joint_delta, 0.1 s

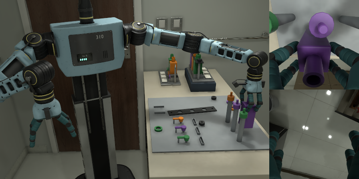R joints 55 45 -44 105 70 -114 -44, 471 -230 247, 0 0 -100, 0 100 0, 112, tips 19 -66 131, 19 66 131, -19 66 131, -19 -66 131. L joints 61 66 -59 45 79 -85 -44, 464 623 151, 0 0 -100, -94 35 0, 44, tips 18 30 130, 19 -30 131, -19 -30 131, -19 30 131. Torso joints 788. Base. Camera 1203 -201 720, -85 31 -43, 36 93 -4

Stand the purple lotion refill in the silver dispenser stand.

R500500500500500500500500 L575520484521490434506486t500479494i500532488m500532488r500468488 B500500500
